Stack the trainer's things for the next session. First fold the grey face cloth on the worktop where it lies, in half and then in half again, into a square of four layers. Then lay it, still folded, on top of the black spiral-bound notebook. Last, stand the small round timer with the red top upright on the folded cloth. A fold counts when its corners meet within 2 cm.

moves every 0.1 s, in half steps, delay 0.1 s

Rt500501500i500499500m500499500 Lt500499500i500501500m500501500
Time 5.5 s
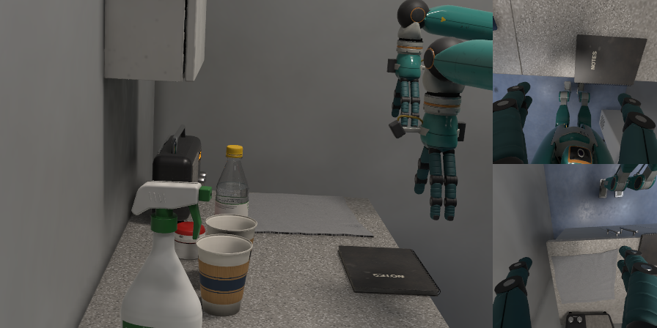C514 R596568661500600500500500400126t500425646i512574647m488574647e669523661 L582583538500600500498500600126t500575645i512426647m488426647e608526468

Rt500509500i500491500m500491500 L497502515502490500500t500491500i500509500m500509500
Rt500512500i500488500m500488500 L493508541508476498500t500488500i500512500m500512500
Rt500511500i500489500m500489500 L486514567512462497500t500489500i500511500m500511500
Rt500508499i500490499m500490499 L482516586515450495500t500492500i500511500m500511500
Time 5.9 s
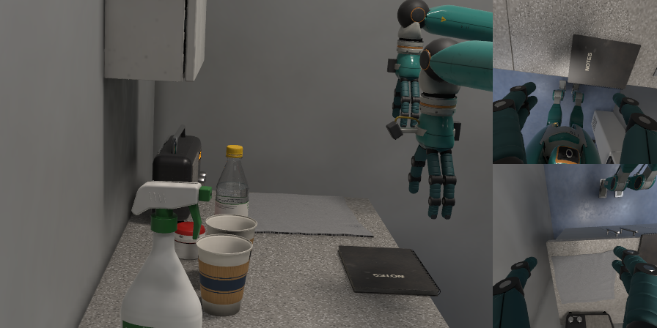C514 R596568661500600501500501400111t500435646i512563647m488563647e669523661 L581584544500600504487496599112t500565646i512436647m488436647e607527471

Rt500507500i500489500m500489500 L481518599517442492500t500493500i500511500m500511500
Rt500506500i500489500m500489500 L479520605519440492500t500494500i500511500m500511500e489510570
Rt500506500i500488500m500488500 L479520607520438489500t500494500i500511500m500511500e492512574
Rt500507500i500489500m500489500 L479518607519438485500t500494500i500511500m500511500e494518573
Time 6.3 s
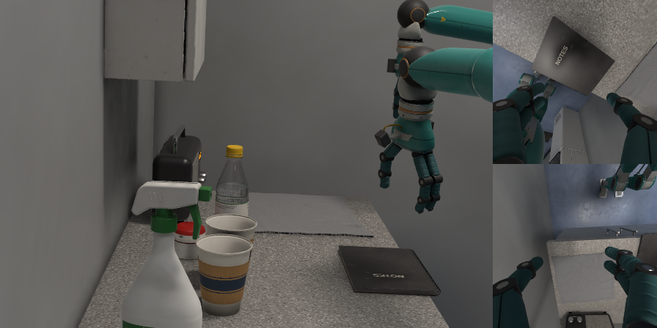C514 R596568661500600501500501400091t500443646i512551647m488551647e669523661 L577588566502599517446487583091t500557646i512449647m488449647e604529485

Rt500508500i500489500m500489500 L479520605519438483500t500493500i500511500m500511500
Rt500508500i500488500m500488500 L479520607518440482500t500492500i500511500m500511500
Rt500509500i500488500m500488500 L479522607518440480500t500491500i500512500m500512500
Rt500509500i500488500m500488500 L477520608518440478500t500491500i500512500m500512500
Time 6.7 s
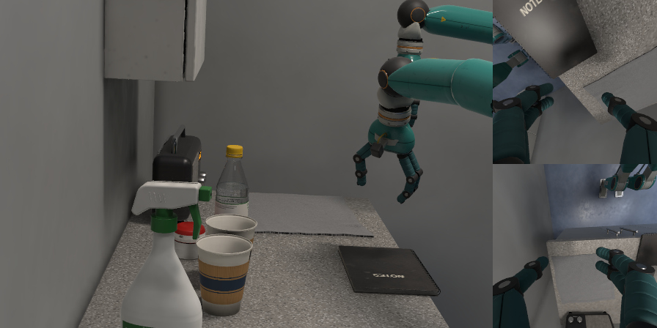C514 R596568661500600501500501400068t500452646i512537647m488537647e669523661 L572592589504595531414488549070t500549646i512461647m488461647e602534502

Rt500509500i500488500m500488500 L478520603518444478500t500491500i500512500m500512500
Rt500511500i500494500m500494500 L481518597515448476500t500491500i500506500m500506500
Rt500512500i500494500m500494500 L484514582514454478500t500489500i500506500m500506500
Rt500512500 L486512567511464483500t500488500i500504500m500504500
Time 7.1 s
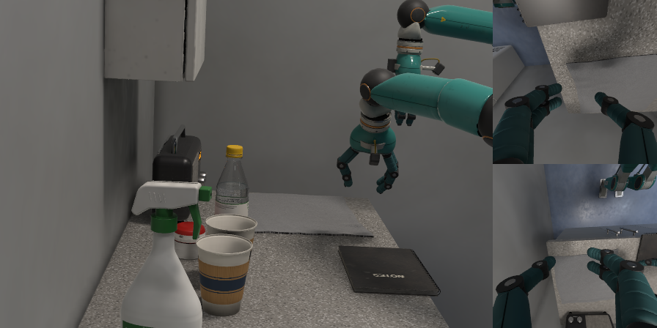C514 R596568661500600501500501400045t500464646i512526647m488526647e669523661 L568596611506590543400502510047t500538646i512473647m488473647e604545521

Rt500504499i500496499m500496499 L489508541508478490500i500501500m500501500
Rt500514495i500488496m500488496 L496504517505490495500t500491498i500509498m500509498
Rt500504499i500497499m500497499 L497498503t500495500i500501500m500501500
Rt500513497i500492498m500492498 Lt500489497i500508498m500508498
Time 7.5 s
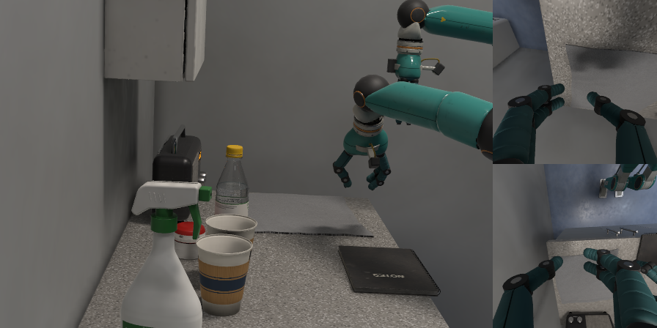C514 R596568661500600501500501400024t500477644i512518645m488518645e669523661 L566598619505587548400509495030t500526645i512479646m488479646e608553531

Rt500498502i500506502m500506502 Lt500499500i500498500m500498500
R500500502
R499502506498498500500 Li500496501m500496501
R499504515498494502500
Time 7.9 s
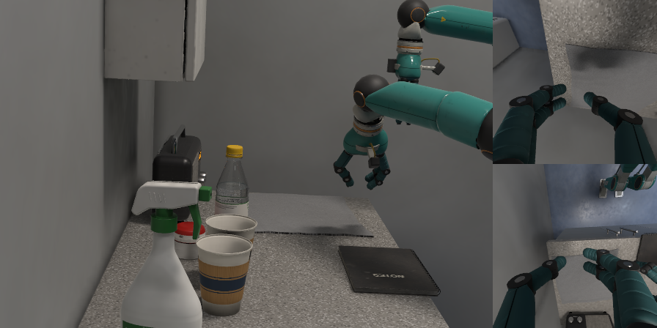C514 R596568661500600500501500400026t500478645i512521646m488521646e669523661 L566598619505587549400508496027t500523645i512479646m488479646e608553531

R500506527497490505500
R500508535495486505500
R499514541495482507500
R498520548495478507500e506534527
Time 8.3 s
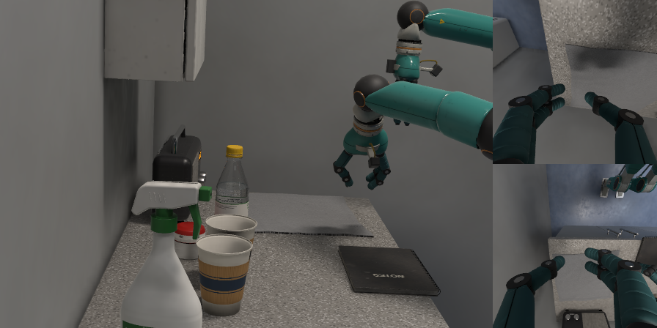C514 R596569667496600497509497400029t500476645i512523647m488523647e670526664 L566598619505587549400508496029t500524645i512477647m488477647e608552531

R495526550494474508500e501542531
R491534551494470508500e497546531
R487540550496464509500e493548532
R482546547498460509500e486550530
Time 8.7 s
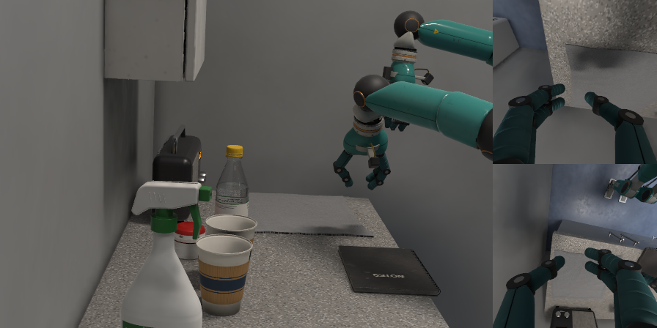C514 R594576678491599491530494405029t500476645i512523647m488523647e671535670 L566598619505587549400508496029t500524645i512477647m488477647e608553530

R476552540497458507500e477550526
R470556531499454506500e468550524
R464554522501450506500e463546519
R460552515503448505500e456540512
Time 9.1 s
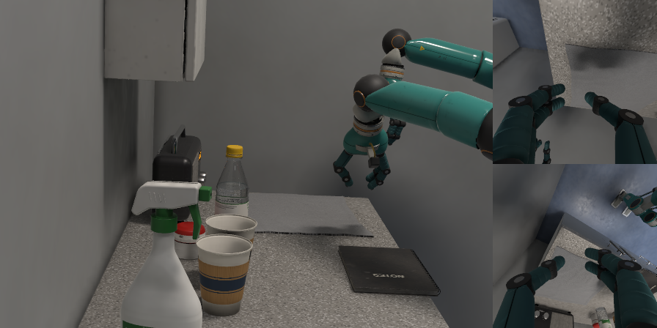C514 R588587686490599486560495420029t500476645i512523647m488523647e666546676 L566597619505587549400508496029t500524645i512477647m488477647e608552530

R457548508507446505500
R453540500509446504500
R450532497509446504500e448522495
R451524493511448502500e449510491
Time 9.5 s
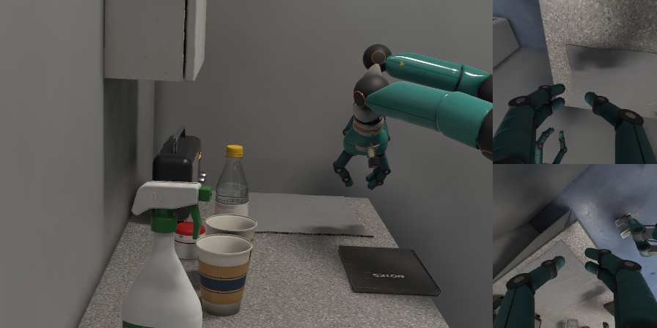C514 R579597687493599487586500449029t500476645i512523647m488523647e656554678 L566598619505587549400508496029t500524645i512477647m488477647e608553531

R451516491513448503500e448504489
R455510490513454501500e454500486
R463504492513460501500e462500488
R467496491511466502500e466494487
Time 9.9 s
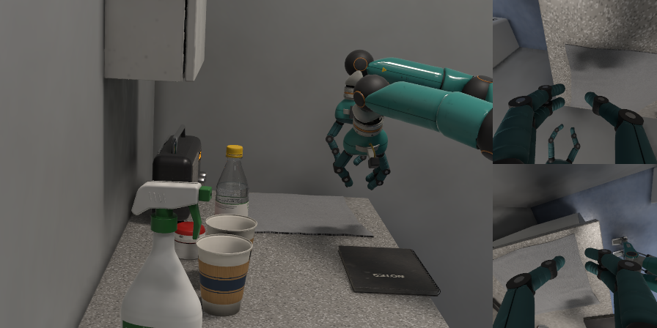C514 R569600686496600493598503483029t500476645i512523647m488523647e645555676 L566598619505587549400508496029t500524645i512477647m488477647e608553531

R474496494510472500500
R480496494508478500500
R487496497506486501500
R494496499502494502500
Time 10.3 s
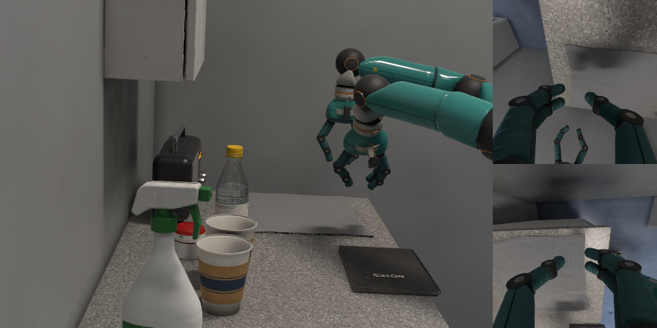C514 R564599684496600499600504502029t500476645i512523647m488523647e639555673 L566598619505587549400508496029t500524645i512477647m488477647e608553531

R498498498500498500500
hold
hold
R502522500 L506522499492496502500
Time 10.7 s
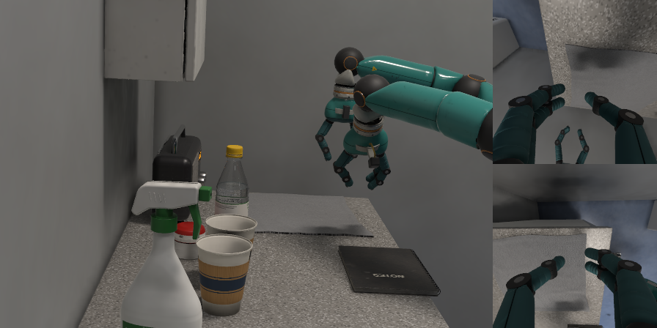C514 R564599684496600500600504504029t500476645i512523647m488523647e638555673 L566598619505587549400508496029t500524645i512477647m488477647e608553531

R506544499 L512544497482492502500
R508560498 L516562498476490503500
R506568499500502500500 L516568496476488503500
R504572499 L514572497480492502500
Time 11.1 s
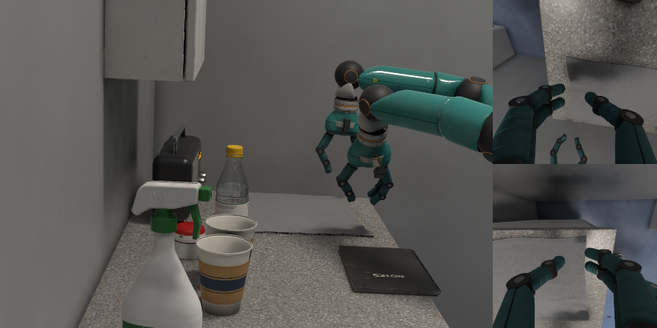C514 R565609684496600500600504504029t500476645i512523647m488523647e640556674 L569608618501593537401506489029t500524645i512477647m488477647e610554534

R503568497 L507568496486494503500
R502554500 L504556499492498502500
R502540500 L500542500
R500522500 L500522500498500500500
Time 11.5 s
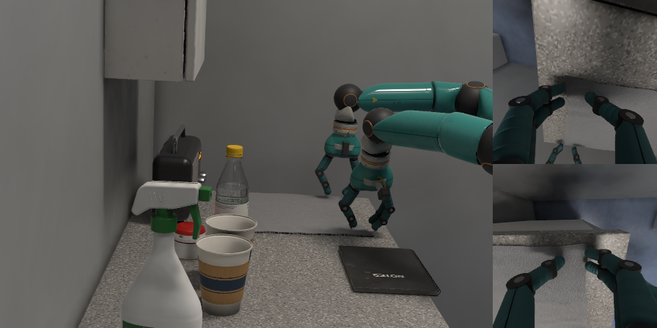C514 R565622684497600500600503503029t500476645i512523647m488523647e641559675 L570621617499596529401503485029t500524645i512477647m488477647e611560537

Re500494498
L500500500
hold
hold
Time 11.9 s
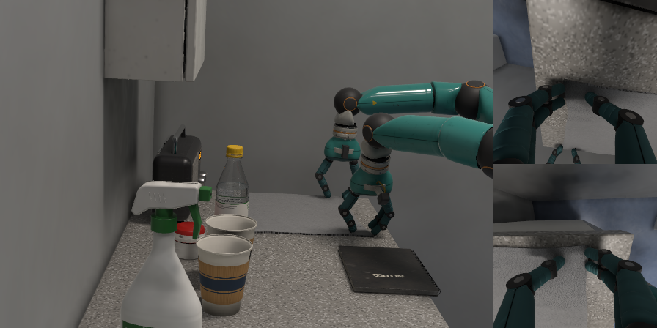C514 R565623684496600500600504503029t500476645i512522646m488523647e641559675 L570623617498596528401503485029t500524645i512477647m488477647e612562538

Ri500501501
L498502502
Rt500499501 L498504502
R500506500 L500508502
Ri500502501 L500508502
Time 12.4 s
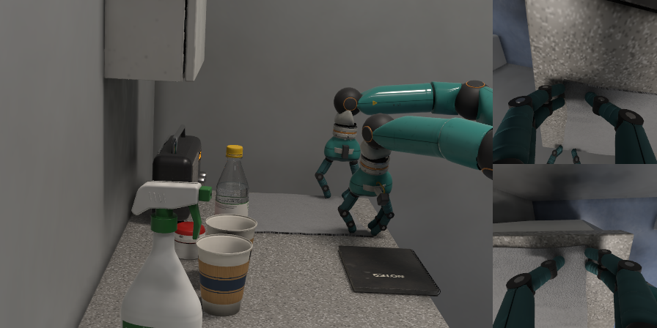C514 R565623684496600500600504503029t500476646i512522646m488523647e641559675 L570623617498596528401503485029t500524645i512477646m488477647e612562539

hold
hold
Rt500506500i500496501m500495500 Lt500496500i500504500m500505500
hold
Rt500506499m500495500 Lt500496500m500505500
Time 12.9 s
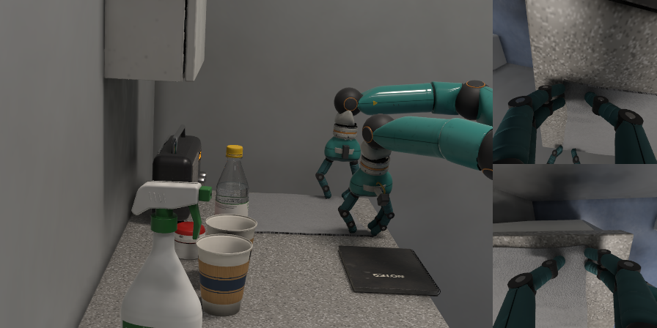C514 R565623684496600500600504503026t500478646i512521646m488521647e641559675 L570623617499596528401503485026t500522645i512478646m488479647e612563539

Rt500502499i500499500m500499500 Lt500496500i500504500m500504500
Rt500513495i500491497m500491497
Rt500523489i500483493m500483493 Li500504501
R498506500t500527486i500480492m500479491 Lt500498501
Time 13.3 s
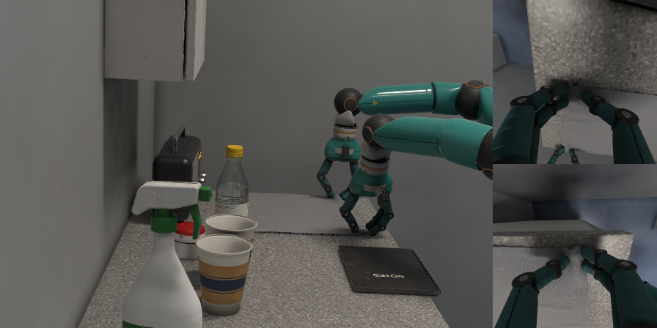C514 R565623684496600500600504503010t500487643i512514645m488515645e641559675 L570623618499596528401503485019t500518645i512481646m488484647e612563539

Rt500517492i500486495m500486495 Lt500501501i500501501
R498502500t500510496i500491498m500492498 Lt500489496i500508498m500509497
R498504500t500505498i500495499m500495499 Lt500479490i500516494m500518493
R498506500t500503500i500497500m500497500 Li500516494
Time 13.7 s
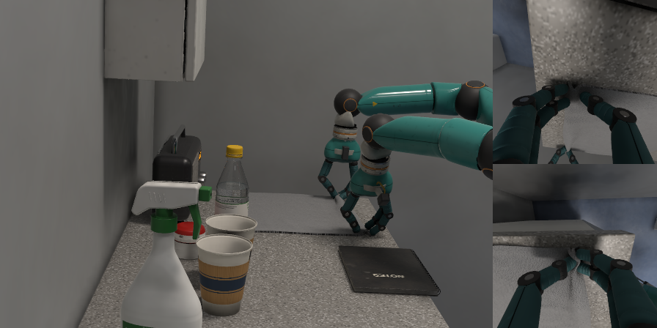C514 R565624684496600500600504503000t500493642i512510644m488509644e641559675 L571623618499596528401503485009t500513644i512484646m488488645e612563539

Rt500500501i500499500m500499500 Lt500491497i500508498m500508498
Rt500499501i500500501m500500501 Lt500496499i500503499m500504499
R500508502500500500500t500499501i500501501m500501500 L498506502t500499500i500501500m500502500
Rt500498501m500501500 Lt500500501i500500501m500501500
R500506502t500498502i500502502m500502501 Lt500502501i500499501
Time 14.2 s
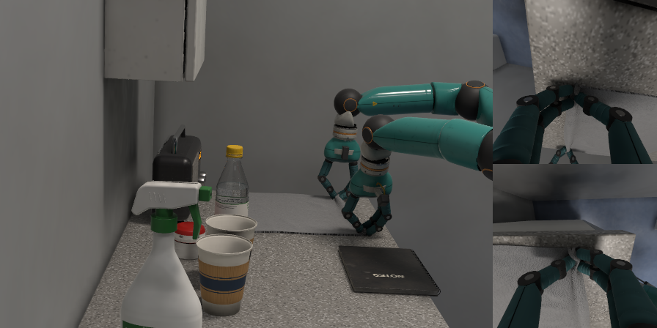C514 R565624684496600500600504503001t500492643i512510644m488510645e641559675 L570624618498596528401503485000t500508643i512489644m488492645e612563539

Rt500505499i500497500m500496499 Lt500494498i500504500m500506498
R500508500t500516492i500488496m500487495 Lt500483491i500513495m500515493
Rt500526484i500479490m500478489 Lt500475484i500520491m500521489
Rt500526483i500478489m500478489 Lt500475484i500520491m500521489
R498506502
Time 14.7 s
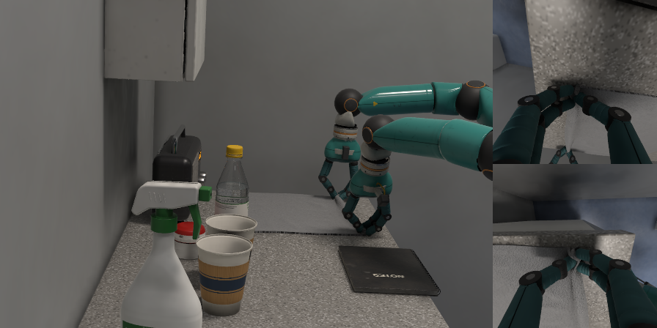C514 R565624684496600500600504503000t500493643i512509644m488509645e641559675 L570624618499596528401503485000t500507643i512491644m488495644e612563539

L498506500
hold
hold
R525500503 L523500503
R550494505 L548496504
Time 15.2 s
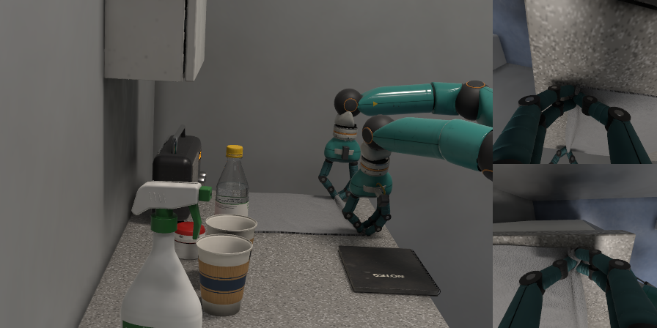C514 R565624684496600500600504503000t500494643i512508644m488508645e641559675 L571624618498596528401503485000t500506643i512492644m488496644e612563539

R569488507 L568488503
R567482505 L568482501t500480488i500515493m500515492
R525474503499500504500 L527472500502498510500t500485492i500510496m500511495
R474466502500500508500 L478464501502498520500t500491496i500506498m500506498
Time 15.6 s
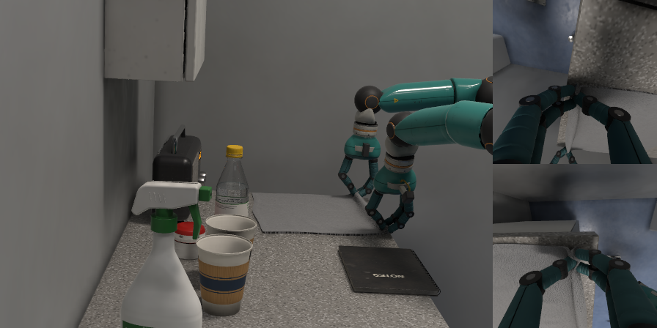C514 R578621685495600500600505503000t500494643i512508644m488508645e654556678 L584621619497596528401502485000t500507643i512492644m488496644e610552534

R443462501500498510500 L447460502503498524500
R432462499500498510500 L436462500503498524500m500507497
R432462499500498510500 L436462500504498526500t500490495
R432462499503500512500 L439460501504498526500
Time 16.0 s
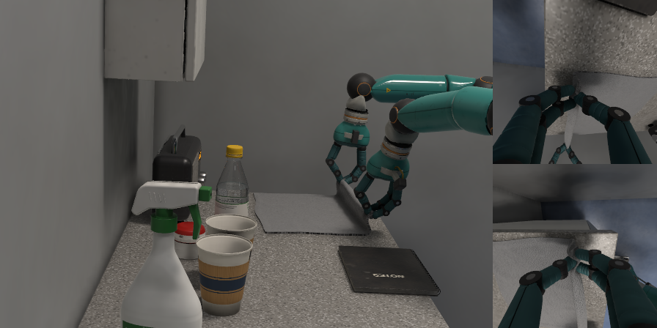C514 R566613685488599500599512504000t500493643i512508644m488508645e649556677 L572612619480593530403485483000t500507643i512492644m488495645e612546533

R432462499503500512500 L436460500504498526500i500507498
R432464497501498512500 L439464501504498526500
R440470499500498510500 L447468500503498524500
R453474500502500508500i500480490 L457472501502498518500
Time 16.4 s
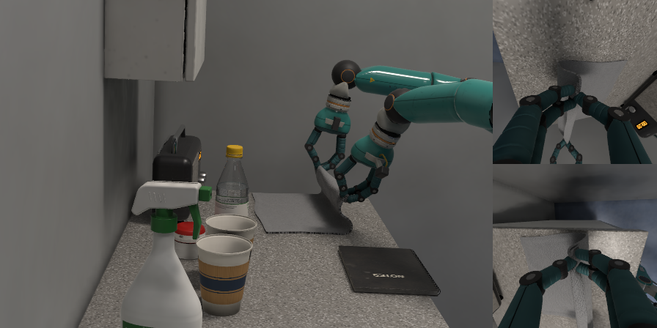C514 R552605684480598501598520505000t500493643i512508644m488508645e638557673 L559604619462587532408467481000t500507643i512492644m488496645e614544533

R473484500501500504500 L475484499500498510500t500489495m500508497
hold
R500500500500500502500
L500500502i500508497
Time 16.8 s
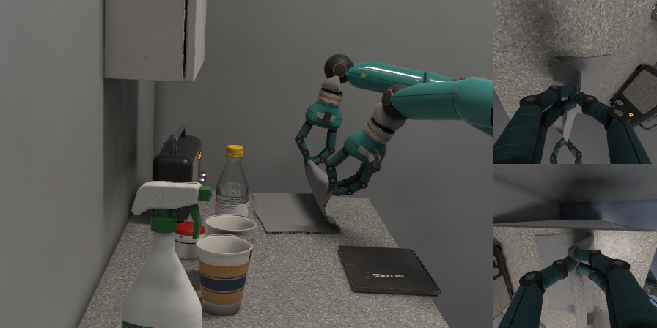C514 R547602684478597501597522506000t500493643i512508644m488508645e632557671 L554601619457584532410461480000t500507644i512492645m488496645e614544534

hold
hold
Lt500488494
hold
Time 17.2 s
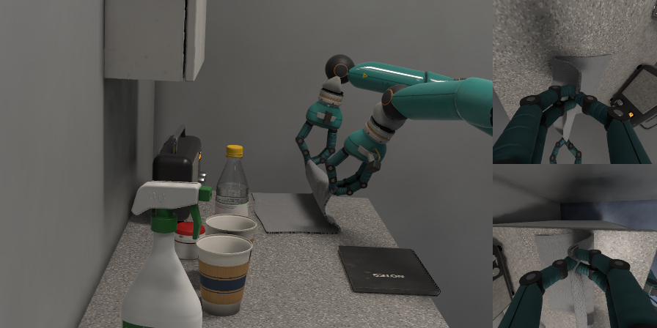C514 R547602684477597501597523506000t500493643i512508644m488508644e633557671 L554601619457584532410461480000t500507644i512492645m488496645e614544534

hold
hold
R482514500500500502500 L484516500502500508500
R463528500499500506500e477508489 L467530497504498516500
R453538500500498508500e472510486 L456540496502498520500
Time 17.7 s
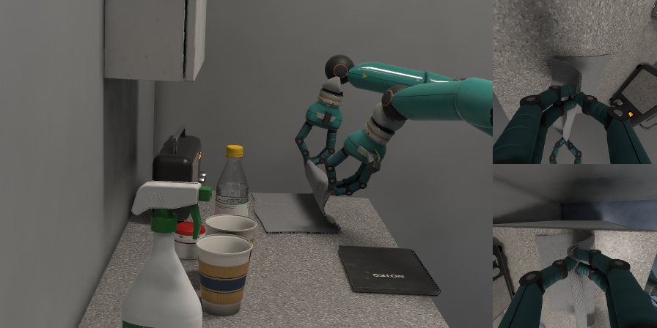C514 R546603684476597501597524506000t500493643i512508644m488508644e632558670 L553602619455583533411459480000t500507644i512492645m488496645e614544534

R451540503500498510500 L452540496501498522500
R449540501500500510500 L452542496503498522500
R451538503502500510500 L452540496502498520500t500487493i500509496m500510495
R457534501502500510500 L458534497502498518500t500484491i500512495m500512494
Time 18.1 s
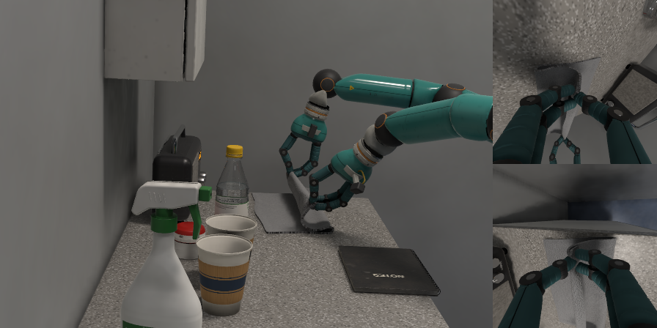C514 R535611685470595501595530506000t500493643i512508644m488508644e625561667 L543611618442575533418447478000t500507644i512492645m488496645e613549536

R467526501502500508500 L469526499502500516500t500481489i500514494m500514493
R482514502 L484512500t500478487i500516493m500517491
R494504501500500502500 Lt500475484i500518491m500519489
Lt500476485m500518490
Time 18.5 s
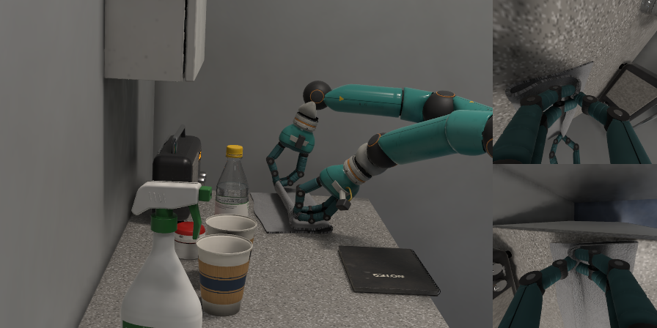C514 R528617685466594502594534507000t500493643i512508644m488508644e620565664 L536616618435568534424439477000t500507644i512492645m488497645e613555538

L500500500t500483490i500514494m500508496
Lt500489494i500510496m500499501
Lt500490495i500509497m500498501
Lm500499501
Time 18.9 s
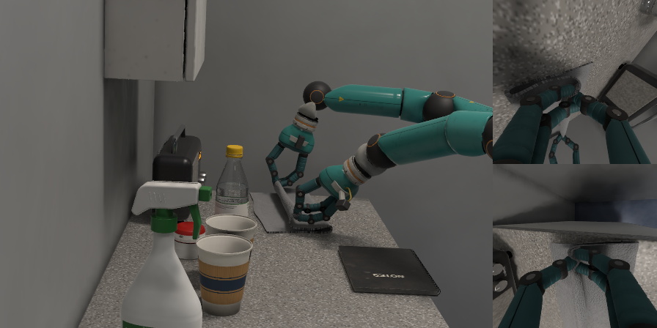C514 R528617685465594502593535507000t500493643i512508644m488508644e620565664 L536616618435568534424439477000t500504643i512492645m488505641e613555538

hold
R502500500 L502498500
R510490500 L510490500i500510497e499486496
R521480501 L520482500500498500500e500476492
R529474502 L529474500
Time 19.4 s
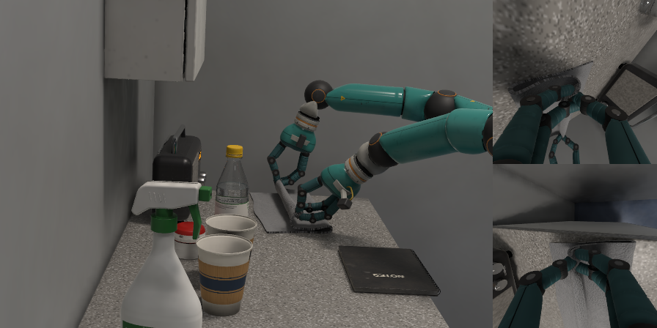C514 R529615685465594502594535507000t500493643i512508644m488508644e621564665 L537615618435568534424439477000t500504643i512491645m488505641e613554538

R533472501 L533472501i500510496
R529472500 L529472502m500501500
R524478499 L525480501
R515488501 L512488499e501486494
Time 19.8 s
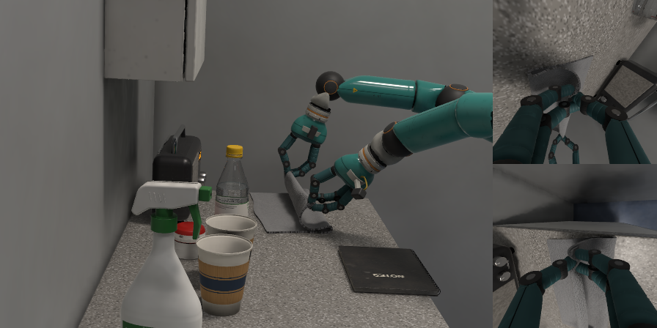C514 R535610685465594502593535507000t500493643i512508644m488508644e628561669 L543609618434568533425439476000t500504643i512491645m488505641e615546537

R502498500 Lt500489494e492500494
R490510500 L492512500
R479522499 L486520501
R471526498 L482526500
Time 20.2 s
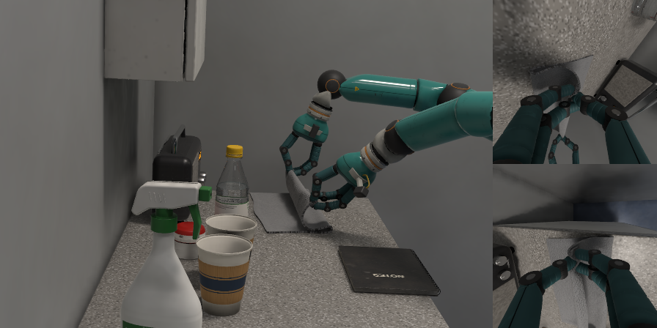C514 R535610685465594502594535507000t500493643i512508644m488508644e629560670 L543609618435568533424439476000t500504643i512491645m488505642e615545536

R469526497 L479526499
R470526496 L481526498
R475524499 L484522500
R486514501 L490514500
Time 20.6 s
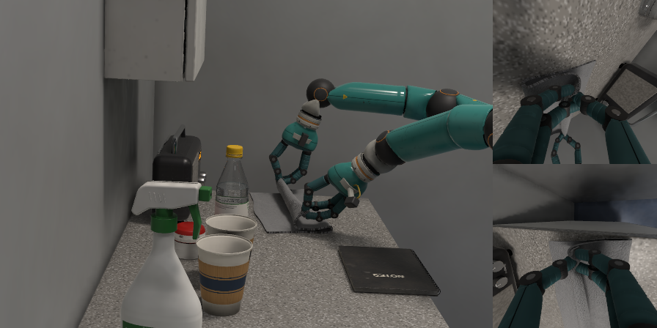C514 R529616684465594501594535507000t500493643i512508644m488508644e622563666 L539615618435568533424439476000t500504643i512491645m488505642e613551536

hold
hold
hold
hold
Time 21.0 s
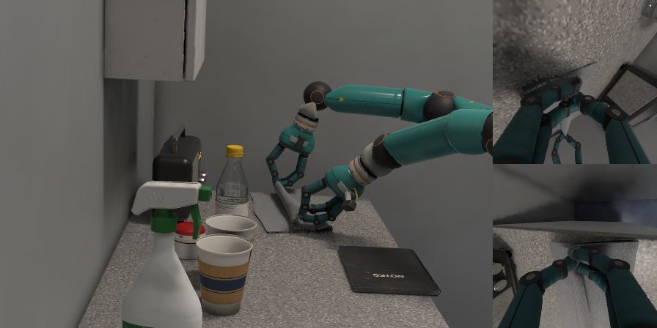C514 R528617684465594502594535507000t500493643i512508644m488508644e620565664 L539616618435568533425439476000t500504643i512491645m488505642e612554537

R510484500 L508484500
R523466501 L519466502
R533454501 L527454502
R539454501 L533456503
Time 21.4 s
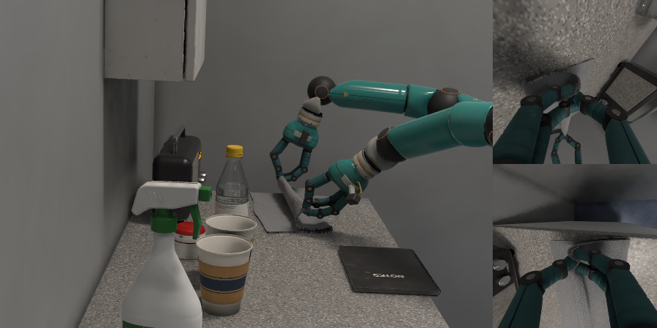C514 R531612685465594502593535507000t500493643i512508644m488508644e623563666 L541611618434568533425439476000t500504643i512491645m488505642e613550536

R544456502 L535458502
R550460503 L540460503
R552464503 L544462502e511462487
R552466503 L546466502e505470485
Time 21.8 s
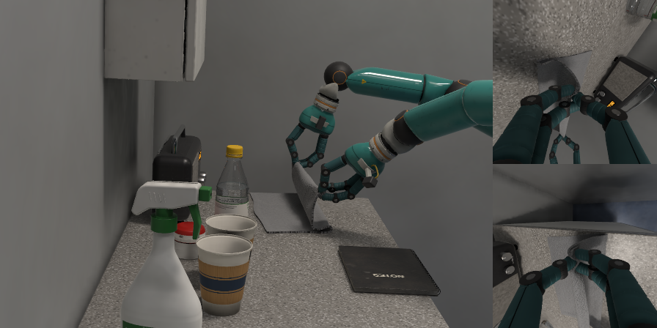C514 R541603685465594502593535507000t500493643i512508644m488508644e633558671 L549602619434568533425439476000t500504643i512491645m488505642e617540535

R546472502 L539472501e501478485
R537476502 L531476501e499484488
R521486501 L519486502e500492492
hold
